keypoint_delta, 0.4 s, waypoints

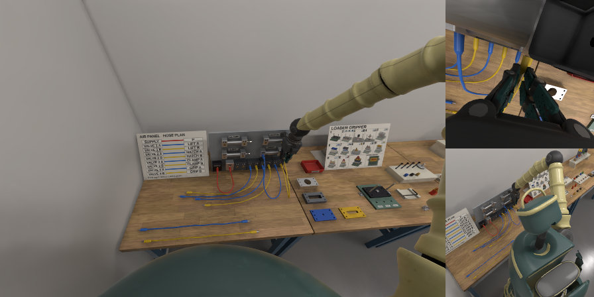R 353 624 588, -1 100 10, 100 0 7, 12. Head 6 43. Camera 810, 0 68 73, 100 0 0

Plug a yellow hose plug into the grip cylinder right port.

R499500507512501504489501502 E499500
